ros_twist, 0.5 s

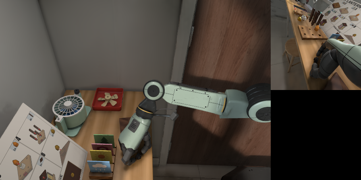R 741 10 754, -10 10 -99, 70 71 0, 20, tips 22 29 129, 23 83 131, 8 52 89, -13 49 80. Base. Camera 735 410 1426, 3 -76 -65, -100 -4 0

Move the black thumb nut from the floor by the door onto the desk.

twist: {linear: {x: 0.000, y: 0.000, z: -0.005}, angular: {x: 0.00, y: 0.00, z: -0.05}}
gripper: {position: 0.019}
thumb: {thumb_x: 0.000, thumb_y: 0.002, thumb_z: 0.000}
index: {index_x: 0.000, index_y: -0.002, index_z: 0.000}
middle: {middle_x: 0.000, middle_y: 0.000, middle_z: 0.000}
ring: {ring_x: 0.000, ring_y: 0.000, ring_z: 0.000}
cmd_vel: {linear: {x: 0.000, y: 0.000}, angular: {z: 0.000}}
